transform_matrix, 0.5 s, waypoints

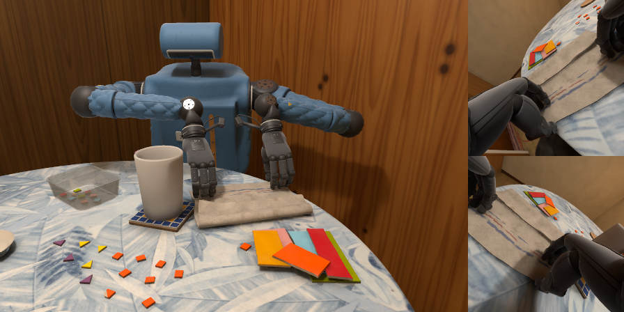R 579 89 778, 0 0 -100, 94 34 0, 37, tips 17 20 123, 26 74 124, 6 74 124, -15 74 121. L 517 269 778, 1 0 -100, -94 -33 -1, 37, tips 17 -20 123, 26 -73 124, 6 -74 124, -15 -74 121. Camera 1354 215 1140, -94 -6 -33, -6 100 0
right matrix: -0.336 0.942 0.002 0.579 0.942 0.336 0.001 0.089 0.000 0.003 -1.000 0.778; gripper: 0.037; thumb: 0.017 0.020 0.123; index: 0.026 0.074 0.124; middle: 0.006 0.074 0.124; ring: -0.015 0.074 0.121
left matrix: 0.330 -0.944 0.007 0.517 -0.944 -0.330 0.003 0.269 0.000 -0.008 -1.000 0.778; gripper: 0.037; thumb: 0.017 -0.020 0.123; index: 0.026 -0.073 0.124; middle: 0.006 -0.074 0.124; ring: -0.015 -0.074 0.121

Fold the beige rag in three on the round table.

right matrix: -0.337 0.941 -0.001 0.579 0.941 0.337 0.000 0.089 0.000 -0.001 -1.000 0.777; gripper: 0.027; thumb: 0.017 0.026 0.123; index: 0.026 0.069 0.124; middle: 0.006 0.069 0.124; ring: -0.015 0.067 0.121
left matrix: 0.337 -0.941 0.000 0.516 -0.941 -0.337 -0.003 0.268 0.003 0.001 -1.000 0.777; gripper: 0.027; thumb: 0.017 -0.026 0.123; index: 0.026 -0.068 0.124; middle: 0.006 -0.068 0.124; ring: -0.015 -0.067 0.121
